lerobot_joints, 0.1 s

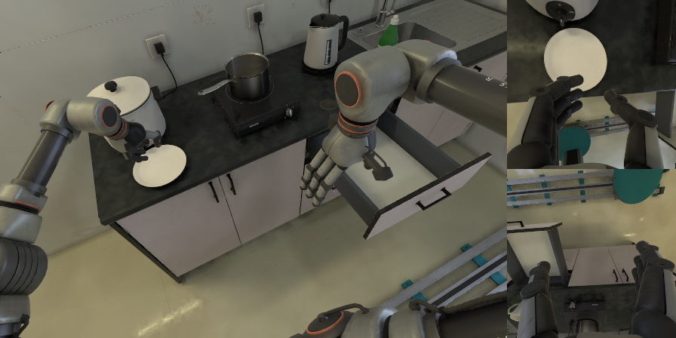R joints 21 144 -17 112 -40 83 91, 323 -441 1137, 0 0 -100, 0 100 0, 126, tips 0 -75 145, 23 74 147, 0 74 147, -23 74 147. L joints 102 -5 -85 31 -90 79 -57, 748 -74 1032, 34 -21 -92, -10 -98 19, 32, tips 0 29 145, 23 -21 147, 0 -21 147, -23 -21 147. Torso joints 582. Base. Camera 93 -172 1605, 58 -20 -79, -44 -89 -9
{"right_j1.pos": 21.0, "right_j2.pos": 143.7, "right_j3.pos": -16.9, "right_j4.pos": 112.4, "right_j5.pos": -39.6, "right_j6.pos": 83.2, "right_j7.pos": 90.5, "right_grip.pos": 100, "right_thumb_x.pos": 0.0, "right_thumb_y.pos": -75.3, "right_thumb_z.pos": 145.1, "right_index_x.pos": 23.0, "right_index_y.pos": 73.6, "right_index_z.pos": 146.7, "right_middle_x.pos": 0.0, "right_middle_y.pos": 73.6, "right_middle_z.pos": 146.7, "right_ring_x.pos": -23.0, "right_ring_y.pos": 73.6, "right_ring_z.pos": 146.7, "left_j1.pos": 101.8, "left_j2.pos": -5.3, "left_j3.pos": -84.8, "left_j4.pos": 30.8, "left_j5.pos": -89.5, "left_j6.pos": 78.6, "left_j7.pos": -56.9, "left_grip.pos": 25, "left_thumb_x.pos": 0.0, "left_thumb_y.pos": 28.9, "left_thumb_z.pos": 144.5, "left_index_x.pos": 23.0, "left_index_y.pos": -20.9, "left_index_z.pos": 146.5, "left_middle_x.pos": 0.0, "left_middle_y.pos": -20.9, "left_middle_z.pos": 146.5, "left_ring_x.pos": -23.0, "left_ring_y.pos": -20.9, "left_ring_z.pos": 146.5, "t1.pos": 581.5, "forward.pos": 0.0, "left.pos": 0.0, "turn_left.pos": 0.0}

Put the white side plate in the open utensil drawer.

{"right_j1.pos": 21.0, "right_j2.pos": 143.7, "right_j3.pos": -16.9, "right_j4.pos": 112.4, "right_j5.pos": -39.6, "right_j6.pos": 83.2, "right_j7.pos": 90.5, "right_grip.pos": 100, "right_thumb_x.pos": 0.0, "right_thumb_y.pos": -75.3, "right_thumb_z.pos": 145.1, "right_index_x.pos": 23.0, "right_index_y.pos": 73.6, "right_index_z.pos": 146.8, "right_middle_x.pos": 0.0, "right_middle_y.pos": 73.6, "right_middle_z.pos": 146.8, "right_ring_x.pos": -23.0, "right_ring_y.pos": 73.6, "right_ring_z.pos": 146.8, "left_j1.pos": 98.8, "left_j2.pos": -3.4, "left_j3.pos": -85.2, "left_j4.pos": 33.0, "left_j5.pos": -91.3, "left_j6.pos": 71.4, "left_j7.pos": -57.3, "left_grip.pos": 23, "left_thumb_x.pos": 0.0, "left_thumb_y.pos": 25.5, "left_thumb_z.pos": 145.3, "left_index_x.pos": 23.0, "left_index_y.pos": -21.9, "left_index_z.pos": 145.9, "left_middle_x.pos": 0.0, "left_middle_y.pos": -21.9, "left_middle_z.pos": 145.9, "left_ring_x.pos": -23.0, "left_ring_y.pos": -21.9, "left_ring_z.pos": 145.9, "t1.pos": 581.5, "forward.pos": 0.0, "left.pos": 0.0, "turn_left.pos": 0.0}
